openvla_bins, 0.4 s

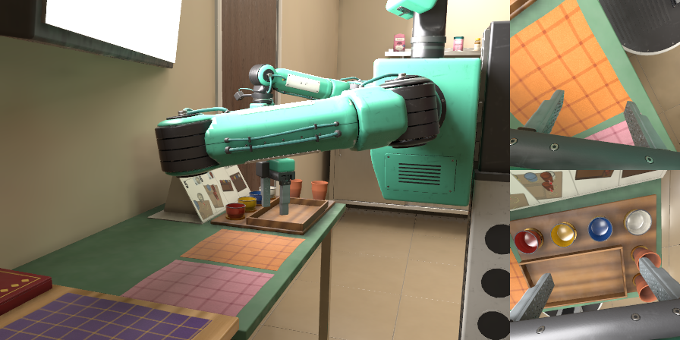R 24 -97 1637, -1 98 18, 36 -16 92, 110. L 49 88 1228, 0 98 18, 47 16 -87, 78. Base. Camera 423, 1 -98 -17

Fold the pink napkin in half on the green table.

128 128 128 128 128 128 255 128 128 128 128 128 128 180 117 151 126
